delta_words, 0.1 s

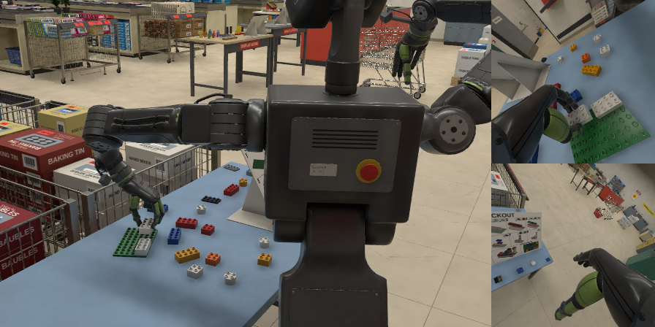R 449 253 1410, 0 100 0, 2 0 100, 96, tips 15 -12 123, 21 106 124, 4 106 125, -13 107 122, -28 104 102. L -279 689 1323, 0 100 0, -100 0 4, 25, tips 14 -27 124, 23 -67 126, 5 -67 126, -10 -43 56, -22 -42 51. Base. Camera 748, 1 35 94, 100 -2 0

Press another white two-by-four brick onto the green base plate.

R right 0 tipaway 0 L right 2 down 4 near 4 cw 1 close 15t503466486i498519494m500518493r500500500l501501500 B500500500
